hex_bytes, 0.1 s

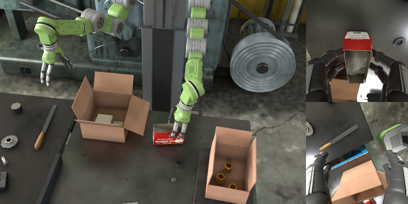R -439 1032 1256, 1 100 0, 56 0 83, 126, tips 18 -74 147, 18 74 147, -18 74 147, -18 -74 147. L 104 1169 1037, -26 97 0, 5 1 -100, 56, tips 18 35 146, 18 -36 146, -18 -36 146, -18 35 146. Camera 1243, 0 69 72, 100 -1 0

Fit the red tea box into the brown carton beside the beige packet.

8008008008008008000008008008008008008008008008008008008007777E66E7810804819AD5800800800800800800800800800800800800
